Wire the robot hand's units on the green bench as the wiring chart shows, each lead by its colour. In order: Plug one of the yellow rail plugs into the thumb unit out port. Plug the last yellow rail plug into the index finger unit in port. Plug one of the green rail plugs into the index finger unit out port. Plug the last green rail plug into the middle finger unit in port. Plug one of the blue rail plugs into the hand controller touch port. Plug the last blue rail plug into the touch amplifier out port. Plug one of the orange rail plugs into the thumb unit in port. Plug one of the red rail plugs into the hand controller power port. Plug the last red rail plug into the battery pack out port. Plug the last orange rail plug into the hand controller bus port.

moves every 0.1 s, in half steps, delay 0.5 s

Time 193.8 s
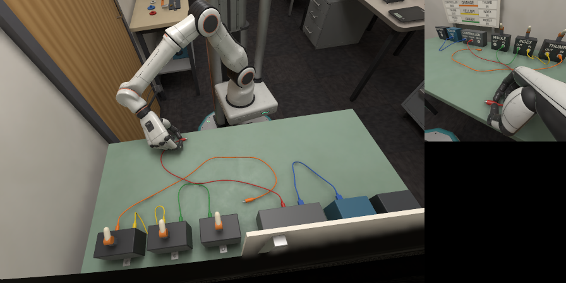C556 R447688379552585512522500403000t525551654i526577657m509562594r486558584l470558576e484590449

R506472501r499502499
R515446496t500507497i501494497
R544440487t500506497i501495497
R576450476t501505498i501496498
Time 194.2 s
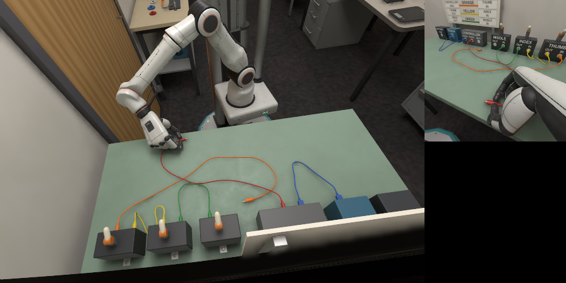C556 R447688379552585512522500403000t525551655i526577657m509564590r486560580l469559573e484590449

R595466471500500497500t501506497i501495497
R602478470501500494500i501494497
R604486469501500494500t501507496
R604488469501500494500t501508496i502493496
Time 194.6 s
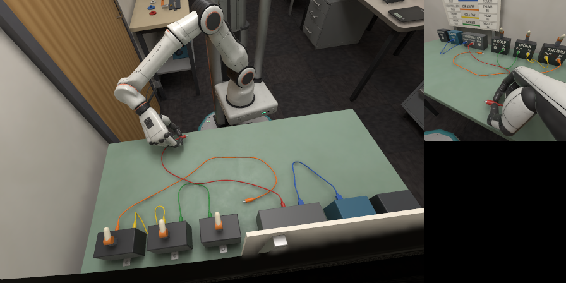C556 R451679377551585512522500403000t524551655i526577657m509564589r485561580l469559572e489587451

R604488469501500494500
R604488469501502494500i501493496
R603486467499502493500
R601486468499500493500
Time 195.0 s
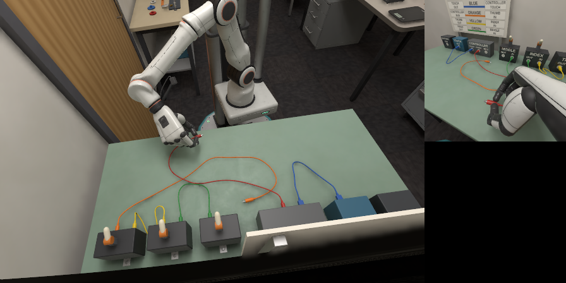C556 R473674371553584513523501403000t525551655i526577657m509564589r485561580l469559572e502583455

R602488470499500493500
R602488470499502493500
R602486470499502493500
R601482471499502493500
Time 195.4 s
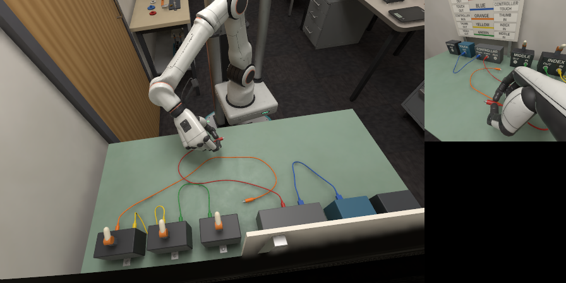C556 R495671364556581514523501403000t525551655i526577657m509564589r485561580l469559572e510581458

R600476477498502494500
R601468484498502494500
R600458495
R593448503
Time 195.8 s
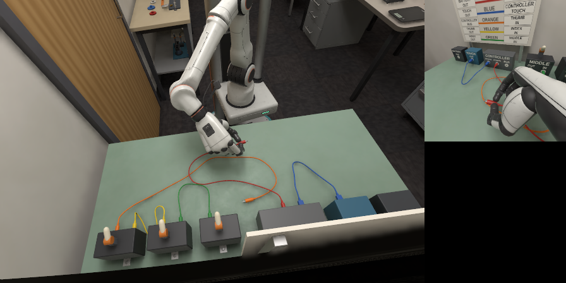C556 R518668357560579515523501403000t525551655i526577657m509564589r485561580l469559572e516580462

R590440511
R588438516
R588436518
R586436517
